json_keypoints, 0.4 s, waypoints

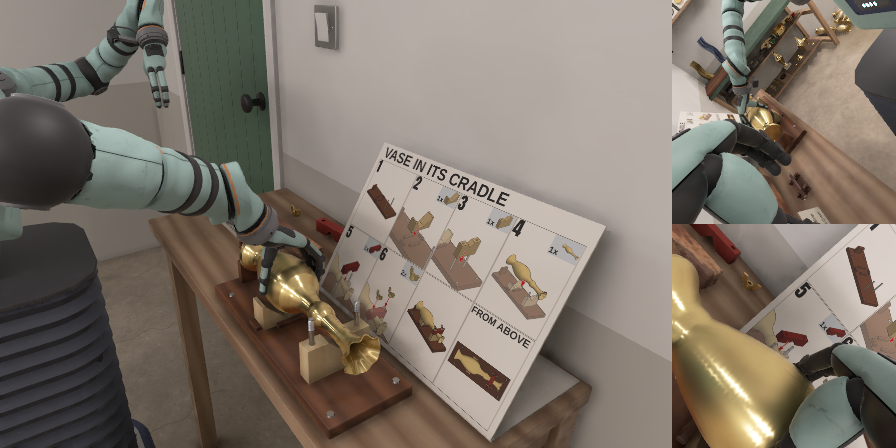R 440 -377 91, -1 -3 -100, 100 -2 -1, 79, tips 12 -8 104, 18 84 106, 3 83 106. L 400 127 302, 0 0 -100, 13 99 0, 55, tips 13 -5 105, 18 -72 105, 3 -73 105. Base. Camera 130 -987 522, 49 75 -44, 84 -55 0
{"right": {"points": [440.5, -373.0, 211.0, 390.2, -375.9, 91.3, 489.3, -378.2, 90.8], "thumb": [12.4, -8.3, 103.7], "index": [17.5, 83.6, 105.7], "middle": [3.3, 83.4, 105.6]}, "left": {"points": [399.9, 126.9, 421.9, 404.6, 164.0, 302.0, 395.2, 90.1, 301.9], "thumb": [13.1, -5.4, 104.7], "index": [17.9, -72.3, 105.4], "middle": [3.4, -72.7, 105.1]}, "base": [0.0, 0.0, 0.000]}

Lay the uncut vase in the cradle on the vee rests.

{"right": {"points": [438.8, -366.6, 203.4, 395.9, -370.1, 83.7, 480.3, -371.9, 83.3], "thumb": [13.3, 23.7, 105.7], "index": [17.0, 65.0, 107.7], "middle": [3.5, 67.7, 105.1]}, "left": {"points": [399.2, 127.3, 422.2, 403.9, 164.3, 302.2, 394.5, 90.3, 302.2], "thumb": [13.2, -5.1, 104.2], "index": [18.0, -72.4, 105.4], "middle": [3.4, -72.3, 105.1]}, "base": [0.0, 0.1, 0.000]}
